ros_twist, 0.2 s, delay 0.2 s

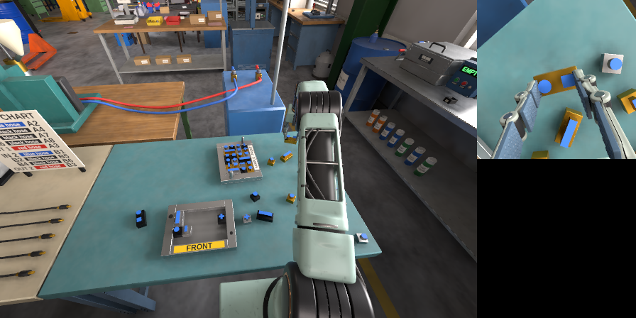R 738 -207 85, 22 -9 -97, -35 -94 1, 48. Base. Camera 1 128 702, 69 -6 -72, -8 -100 0

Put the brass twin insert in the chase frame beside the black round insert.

twist: {linear: {x: -0.124, y: 0.130, z: 0.036}, angular: {x: 0.01, y: 0.01, z: 0.09}}
gripper: {position: 0.037}
cmd_vel: {linear: {x: 0.000, y: 0.000}, angular: {z: 0.00}}
